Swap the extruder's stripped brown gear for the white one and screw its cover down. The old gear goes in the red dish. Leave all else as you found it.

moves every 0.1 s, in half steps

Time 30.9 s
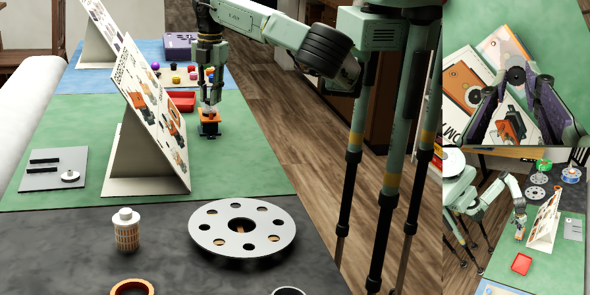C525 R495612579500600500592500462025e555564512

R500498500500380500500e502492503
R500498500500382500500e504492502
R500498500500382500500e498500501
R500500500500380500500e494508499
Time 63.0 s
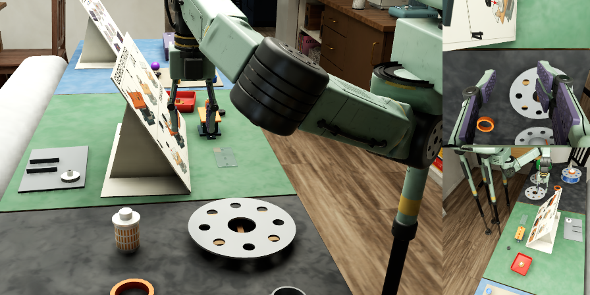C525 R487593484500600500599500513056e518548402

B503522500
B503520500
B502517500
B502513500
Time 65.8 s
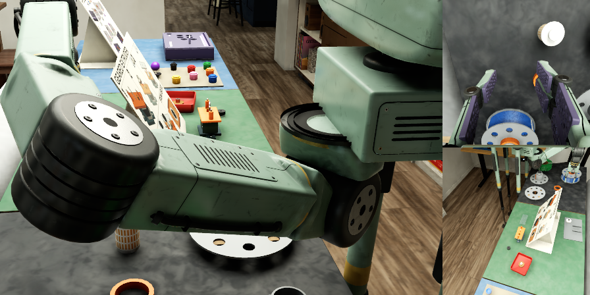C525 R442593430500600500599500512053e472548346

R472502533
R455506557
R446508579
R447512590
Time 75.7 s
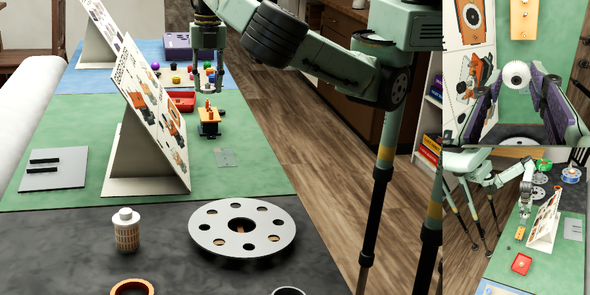C525 R494597560500600500599500513038e524548474

B493467500
B494470500
B494472500
B495475500
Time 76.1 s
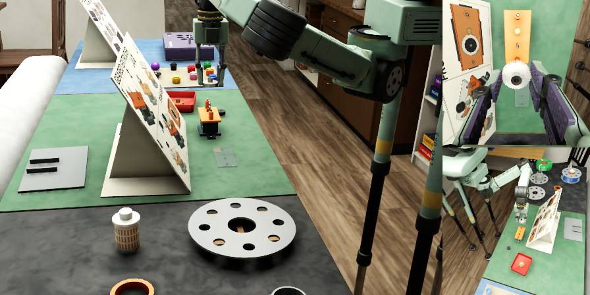C525 R495596573500600500599500513038e525548487

B495479500
B496484500
B498488500
B499491500
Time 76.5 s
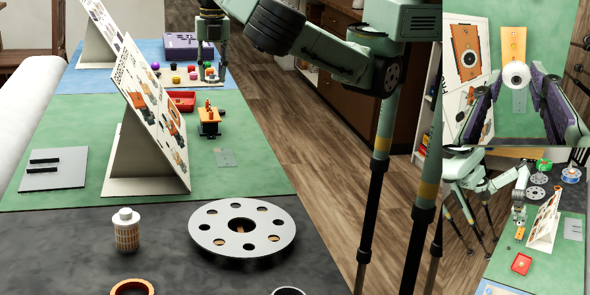C525 R496596580500600500599500513038e526548495

B499495500
hold
hold
hold
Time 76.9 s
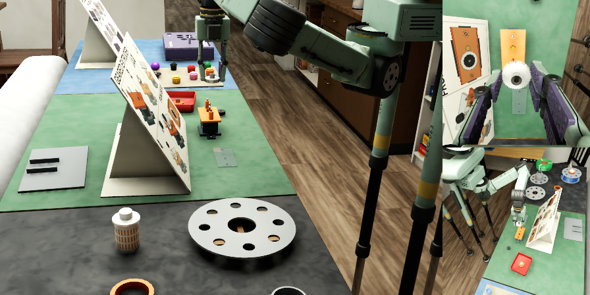C525 R496596580500600500599500513038e526548496

hold
hold
hold
R499514498500502500500
R496530495500506500500
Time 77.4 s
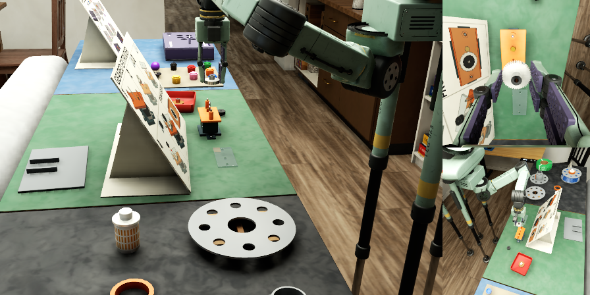C525 R496598580500600500599500512038e526548496

R494544492500508500500
R493548490500508500500
R495542494
R499526498
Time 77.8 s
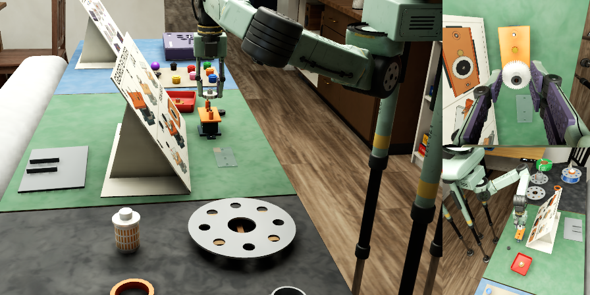C525 R495607579500600500600500508038e525553494

R500514500
R500504500
hold
hold
R500502500
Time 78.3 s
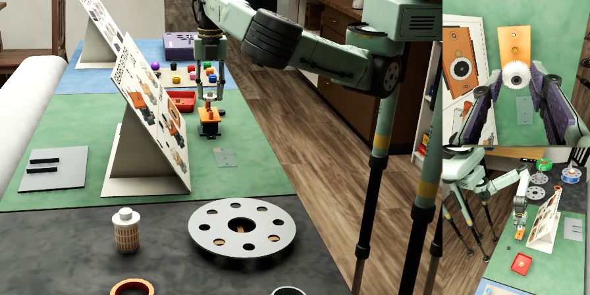C525 R495609579500600500600500508038e525554494

R498506501
R498510501
R500510500
R500510500
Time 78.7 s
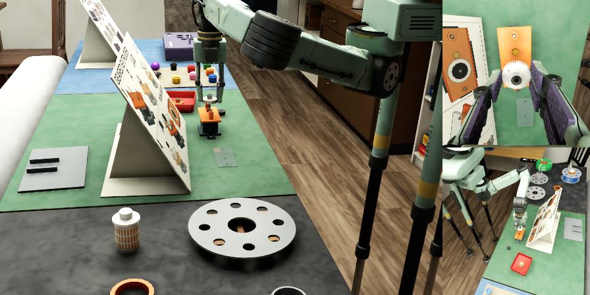C525 R495611579500600500600500508038e525555494

R499512498
R499512498
R500512500
R500512500
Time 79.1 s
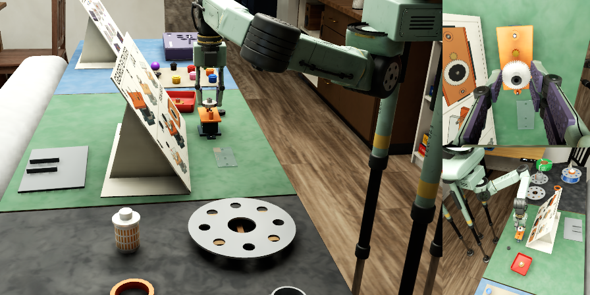C525 R495613579500600500600500508038e524556494

R500512500
R500510500
R500510500
R500512500
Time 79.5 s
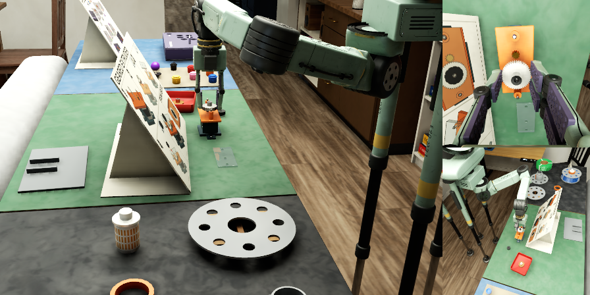C525 R495616579500600500600500508038e524557494

R500512500
R500510500
R500510500
R500512500
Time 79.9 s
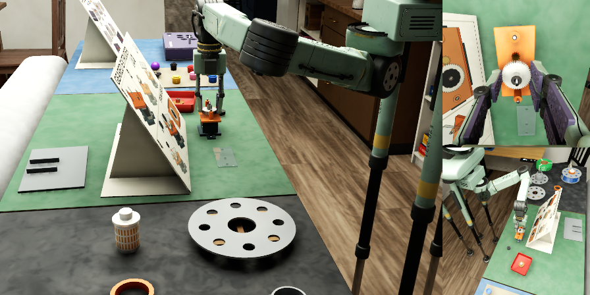C525 R495618579500600500600500508038e524558493

R500512500
R500510500500500500514
hold
hold
